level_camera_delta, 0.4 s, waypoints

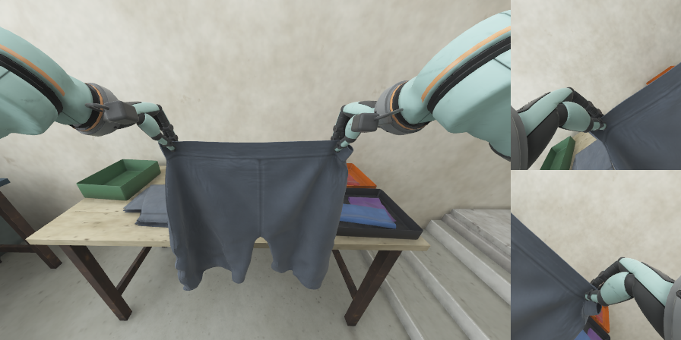R 164 117 326, -9 90 42, -3 -43 90, 0, tips 13 32 105, 17 42 105, 2 38 105. L -168 116 327, 26 88 40, 1 41 -91, 0, tips 12 -34 106, 18 -43 106, 3 -43 106. Base. Head 0 18. Camera 1353, 0 47 88, 100 0 0

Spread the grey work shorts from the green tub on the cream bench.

R501500500t502522491i499485493m502493496 L499500500500500500500t503476489i498517492m501508495 B500500500 E500500
